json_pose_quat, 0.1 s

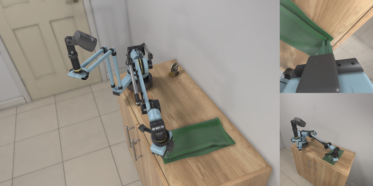R 336 -440 42, 0 20 -98, -4 -98 -20, 3. Camera 606 -1028 910, -40 66 -63, 89 44 -10
{"arm": {"position": [0.336, -0.440, 0.042], "rotation": [0.101, -0.995, 0.020, 0.000], "gripper": 0.003}}

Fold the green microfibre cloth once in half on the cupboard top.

{"arm": {"gripper": 0.024}}
